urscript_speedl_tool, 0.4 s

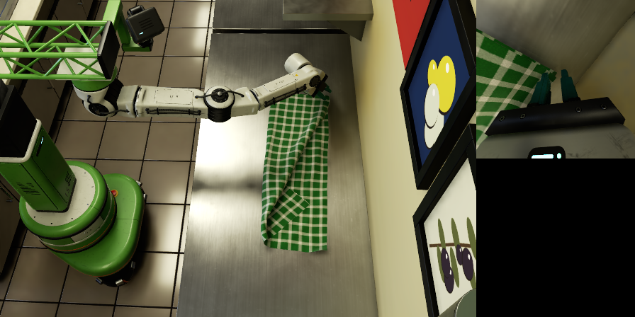R 271 1412 1202, 52 84 15, 58 -48 66, 24. Camera 2339, -4 84 54, 100 5 0

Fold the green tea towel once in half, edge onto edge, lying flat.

speedl(in_tool([0.000, 0.012, 0.007, 0.00, 0.00, 0.00]), a=5)
rq_move(190)
